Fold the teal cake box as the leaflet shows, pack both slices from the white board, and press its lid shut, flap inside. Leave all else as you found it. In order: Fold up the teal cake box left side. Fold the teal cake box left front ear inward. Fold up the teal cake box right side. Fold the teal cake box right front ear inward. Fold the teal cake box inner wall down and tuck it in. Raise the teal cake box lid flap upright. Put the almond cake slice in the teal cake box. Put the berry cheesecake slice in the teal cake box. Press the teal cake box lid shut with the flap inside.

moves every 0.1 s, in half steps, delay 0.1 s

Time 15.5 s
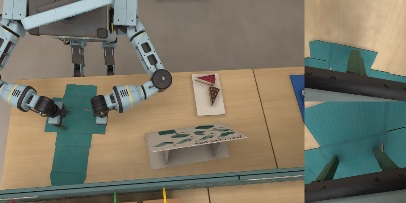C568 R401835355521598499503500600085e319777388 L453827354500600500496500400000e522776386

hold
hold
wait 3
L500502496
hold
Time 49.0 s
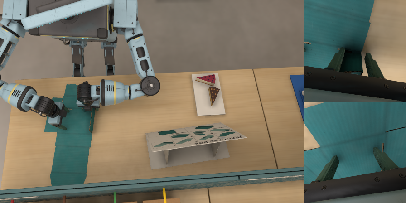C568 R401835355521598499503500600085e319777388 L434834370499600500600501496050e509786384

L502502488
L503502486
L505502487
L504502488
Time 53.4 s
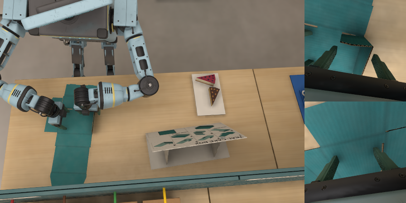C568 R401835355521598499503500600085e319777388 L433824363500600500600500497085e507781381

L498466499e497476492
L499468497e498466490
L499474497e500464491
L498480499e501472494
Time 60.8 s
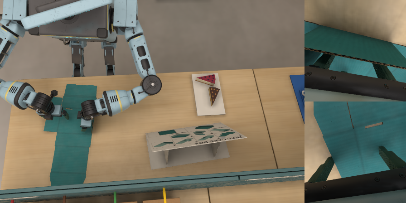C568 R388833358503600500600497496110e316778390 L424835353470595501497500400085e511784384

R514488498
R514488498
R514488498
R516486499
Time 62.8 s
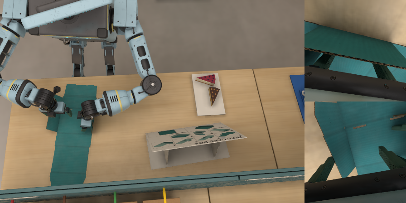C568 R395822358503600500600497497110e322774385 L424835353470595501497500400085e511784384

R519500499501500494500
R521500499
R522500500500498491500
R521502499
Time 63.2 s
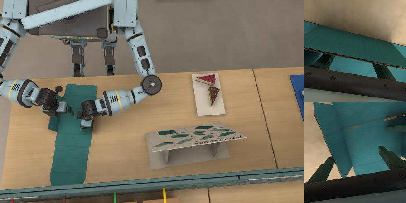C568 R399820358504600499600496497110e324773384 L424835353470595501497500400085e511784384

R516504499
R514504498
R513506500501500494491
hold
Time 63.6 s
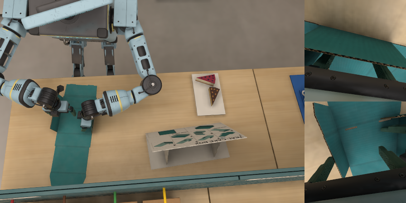C568 R401819358505600499600495497110e326773384 L424835353470595501497500400085e511784384

R506508501
hold
R504510500502500496490
hold
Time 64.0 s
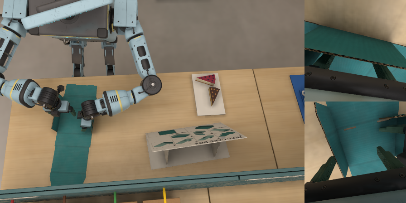C568 R401819358505600499600495497092e326773383 L424835353470595501497500400085e511784384

R502510501502500496491
R503510499
R503510499502500496491
hold
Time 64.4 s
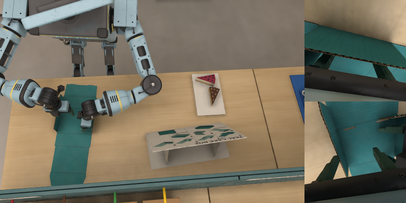C568 R402819358506600499600494497075e326773383 L424835353469595501497500400085e511784384

R500508500
R500508500501500498490
hold
R502508501
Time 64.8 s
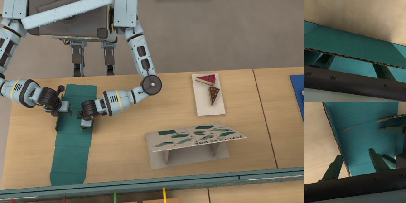C568 R402819358506600499600494497065e326773383 L424835353470595501497500400085e511784384

hold
R499508502501498498491
R497510501
R498510499501500498491
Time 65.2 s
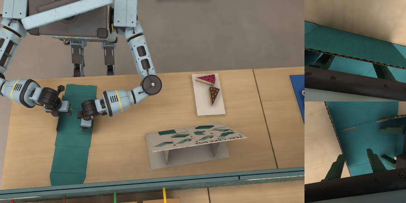C568 R402819358506600499600494497056e326773384 L424835353469595501497500400085e511784384

hold
R498510499501500498493
R498512499
hold
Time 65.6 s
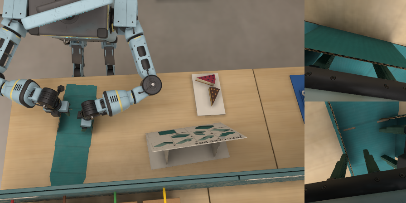C568 R402820358507600499600493497040e326774384 L424835353469595501497500400085e511784384

hold
R501510498501500494500
R504508497501500485500
R505508498500498478500
R507510499500498473500e464518522
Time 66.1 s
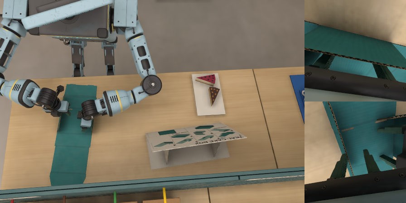C568 R402820358514599499599486497040e322776386 L424835353469595501497500400085e511784384

R508510497499500472500e466518523
R508512497500500475500
R506514497500500478500
R502514496500500482500
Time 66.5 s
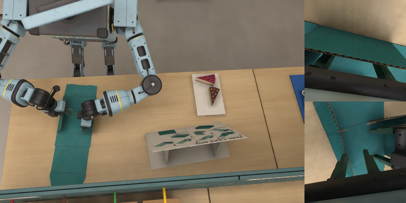C568 R405820358532595499595468497039e317780390 L424835353469595501497500400085e511784384

R498514499500500487500
R500512500500498491500
hold
R499506497
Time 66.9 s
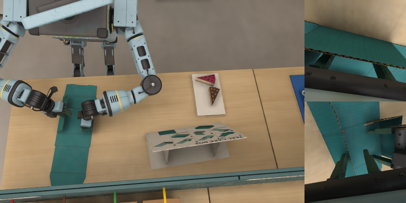C568 R405823358540592499592460497040e314782392 L424835353470595501497500400085e511784384

hold
hold
R502504496499500497500
R504506497500500496500
R506508497
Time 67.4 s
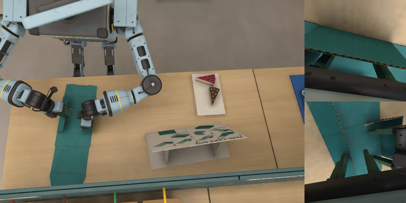C568 R405823358541591498591459497040e314783393 L424835353469595501497500400085e511784384

R506508497
R506508497
R505508498
R505508498
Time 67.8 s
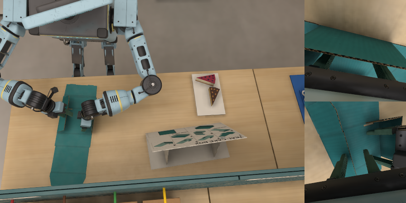C568 R406824358542591499591458497040e315783393 L424835353470595501497500400085e511784384

R506510497
R499502497
hold
hold
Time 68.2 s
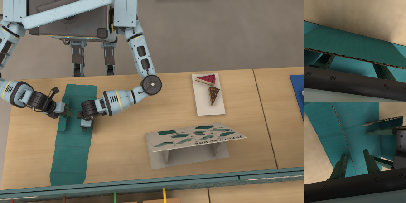C568 R406824358541591499591459497040e315783393 L424835353469595501497500400085e511784384

hold
hold
hold
R490496497501500503490
R479488498501500507500
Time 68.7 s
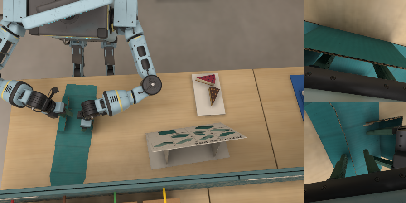C568 R406824358541591499591459497040e314783393 L424835353469595501497500400085e511784384

R468480501499500511500
R458478503500500513500
R452482506501500512500
R452486511502500510500
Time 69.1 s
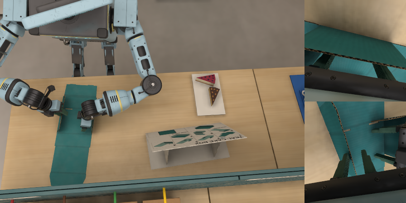C568 R398819359534594498594466497030e310779394 L424835353469595501497500400085e511784384

R453490516501500507500
R459492522502500505500
R459494531
R459494535
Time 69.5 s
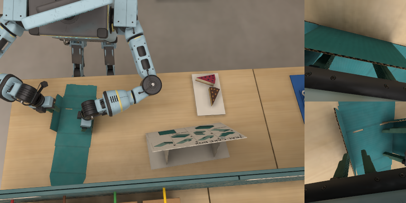C568 R389817364529596499596471497030e303776399 L424835353469595501497500400085e511784384

R460496538
R465498541501500503500
R468504540e465488532
R471512539
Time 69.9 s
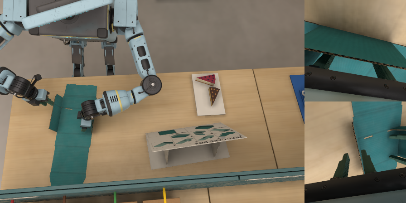C568 R380816373528596499596472497030e295775406 L424835353469595501497500400085e511784384

R474524541
R481534537
R488538528
R500540518501500503500
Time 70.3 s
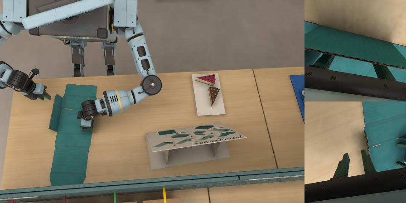C568 R376821381528596499596472497030e290776413 L424835353469595501497500400085e511784384

R511544510
R519548507500500504500
R519544503
R517532498501500503500
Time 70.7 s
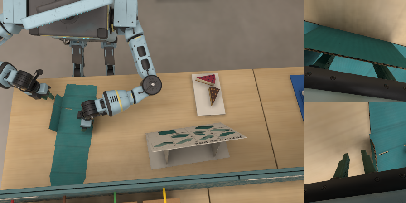C568 R378831384525597499597475497030e293781412 L424835353469595501497500400085e511784384

R509518496
hold
hold
hold
hold
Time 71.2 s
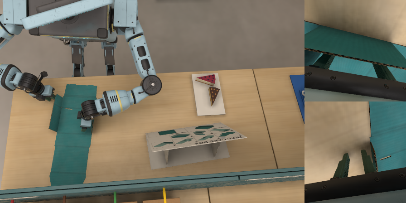C568 R380834384524597499597476497030e294783411 L424835353469595501497500400085e511784384

hold
R500502496
hold
hold
R499502497
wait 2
R504502497
R507502495
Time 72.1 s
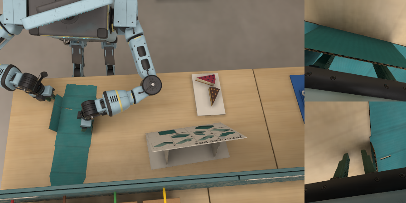C568 R380834384524597499597476497030e294783410 L424835353469595501497500400085e511784384

R510502494
R510502494
R510502494
R512502495
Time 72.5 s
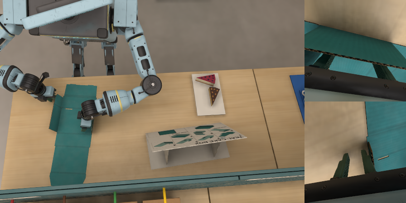C568 R382834383524597499597476497030e296784409 L424835353469595501497500400085e511784384

R513500498
R512500499
R512500499
R513502500
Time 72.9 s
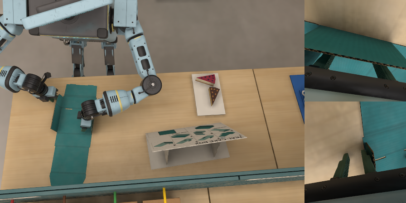C568 R385834383524597499597476497030e298785407 L424835353469595501497500400085e511784384

R512502499
R510502498
R513502498e507496490
R513502498
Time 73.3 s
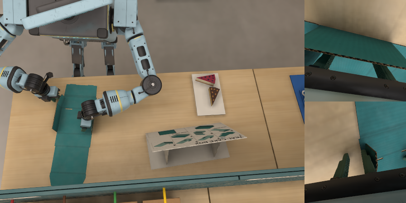C568 R388834383524597499597476497030e300785405 L424835353469595501497500400085e511784384

R511502497
R511502497
R512500495
R513500493
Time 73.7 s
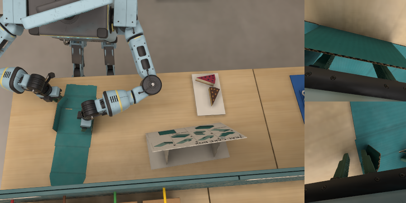C568 R390834383524597499597476497030e302785403 L424835353469595501497500400085e511784384

R513500493
R511500492500500500500
R509500491499500502500
R509500491501500503500
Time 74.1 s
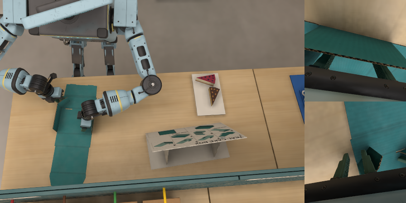C568 R392834381524597499597476497030e305786401 L424835353469595501497500400085e511784384

R507500490501500503510
R506500489500500504500
R506502489501500507500
R504502488501500507511
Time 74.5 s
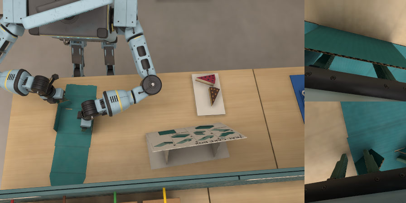C568 R394834380520598499598480497039e308786398 L424835353469595501497500400085e511784384

R503502486501500507500
R501502485501500507500
R502502488501500507500
R502504488500500509500
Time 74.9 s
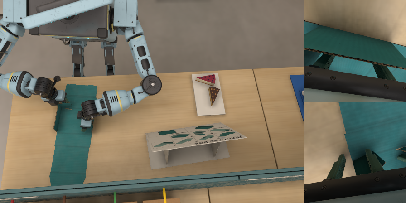C568 R394834377515599500599485497050e311785396 L424835353469595501497500400085e511784384

R500504487500500509504
R501502485501500507500
R501502485501500507500
R501502485501500507500
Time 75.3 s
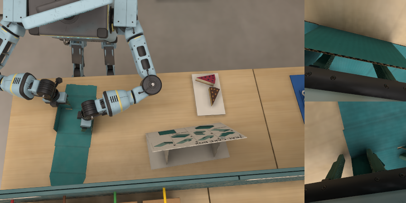C568 R395834375509600500600491497054e315784393 L424835353469595501497500400085e511784384

R500502487501500507500
R500502487501502507500
R500500487501500507503
R498498486500500504503
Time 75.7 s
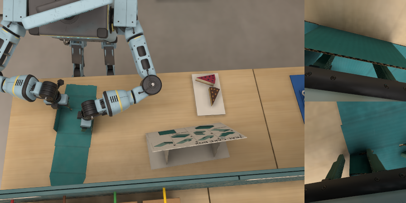C568 R395834373503600500600497497057e318784391 L424835353469595501497500400085e511784384

R498498486500500504500
R498500487
R498500487501500503500
R497502485
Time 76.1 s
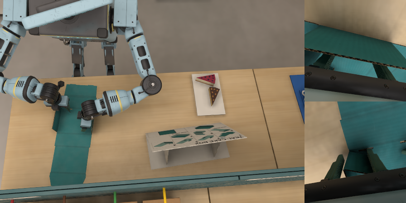C568 R394833370501600500600499497057e319783390 L424835353469595501497500400085e511784384

R497502485
R496502487
R496502487
R496504487500500500495
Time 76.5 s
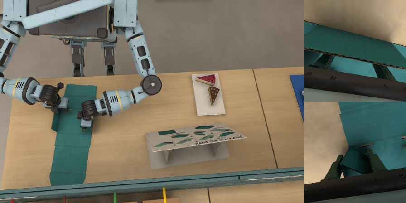C568 R394833368500600500600500497057e320782389 L424835353469595501497500400085e511784384

R498504486
R498504486
R498502486500500500494
R498502487
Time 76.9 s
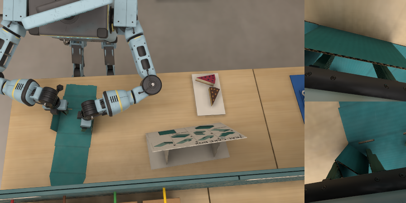C568 R393834365500600500600500497046e320782389 L424835353469595501497500400085e511784384

R499502488
R500502487
R500502487
R499502488
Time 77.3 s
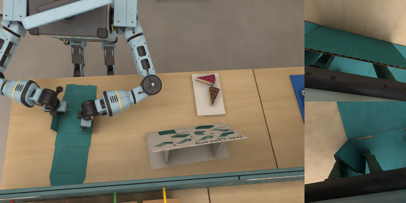C568 R393834363500600500600500497046e320782389 L424835353469595501497500400085e511784384

hold
hold
R501502498500500500490
R500502500500500500490
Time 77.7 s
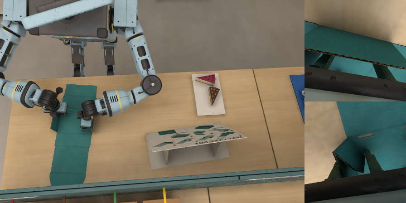C568 R393834362501600500600499497045e321782389 L424835353469595501497500400085e511784384

R499502502500500500490
R498500504502502501490
R498500504502502501494
hold
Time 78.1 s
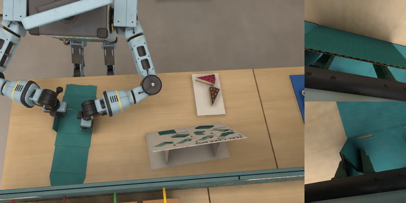C568 R393834363500600500600500496029e320782389 L424835353469595501497500400085e511784384

hold
R500502500499500502490
R500502500499500502490
R499502497500500500495
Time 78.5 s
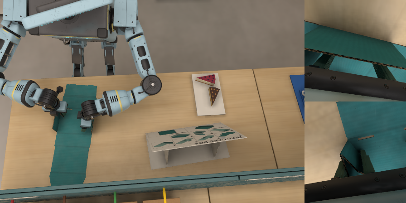C568 R393834364500600500600500496020e321782389 L424835353469595501497500400085e511784384

hold
hold
R499502497500500500494
hold
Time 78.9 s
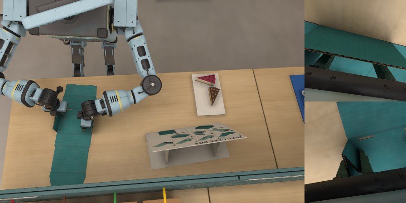C568 R393834364500600500600500496020e320782389 L424835353469595501497500400085e511784384

hold
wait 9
R500494500500500500523
R497484501500500500540
R496472500501500498540e493480496
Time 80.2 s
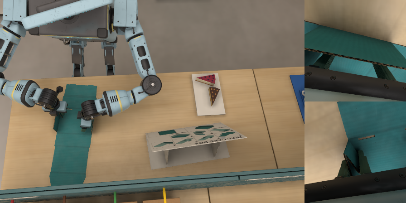C568 R393833364500600500600500496026e320781389 L424835353469595501497500400085e511784384

R492468498501500498537
R494466499
R496466500
R494466499
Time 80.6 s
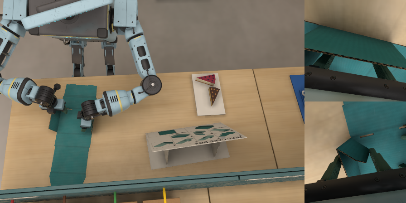C568 R392825364501600500600499496070e318777388 L424835353469595501497500400085e511784384

R491466500
R492466498
R493468496
R494474495
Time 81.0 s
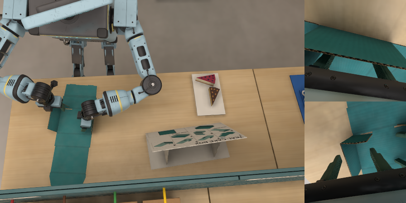C568 R390818364500600500600500496070e317774388 L424835353469595501497500400085e511784384

R496482495
R497492496
hold
hold
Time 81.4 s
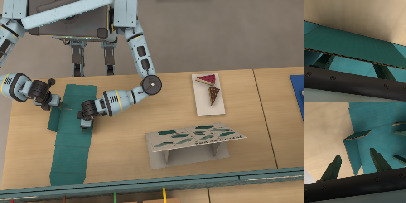C568 R389814364500600500600500496070e317772388 L424835353469595501497500400085e511784384

R500502496502492501500
R499502493502482501500
R499502493501472498500
R499502493501466498500
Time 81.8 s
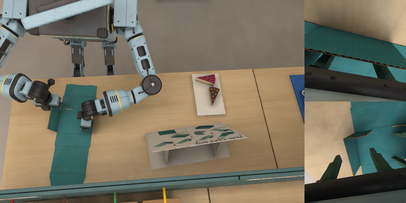C568 R389814363500600500600500505070e317772387 L424835353469595501497500400085e511784384

R497502492503464499500
R498502490503462499500
R498502490501462498500e498490499
R498500490501464498500
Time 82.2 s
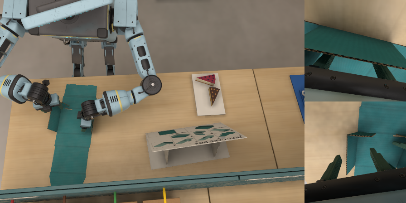C568 R389814362501600502594498533070e317771387 L424835353469595501497500400085e511784384

R498500490503462499500
R500500491504462497500
R500500491504462497500
R498502490501464498500
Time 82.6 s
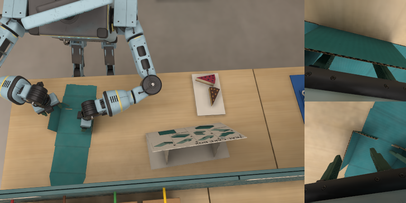C568 R389814361502600504581496558070e318770387 L424835353469595501497500400085e511784384

R498502490501464498500
R500502491501464498500
R501500489503462499500
R501500489503462499500
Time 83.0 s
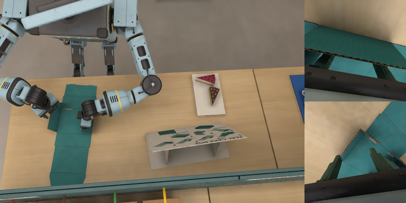C568 R389814359502600505562495578070e318770386 L424835353469595501497500400085e511784384

R501502489501462498500
R500504491501462498500
R498502490503464499500
R498500490503464499500e505490496
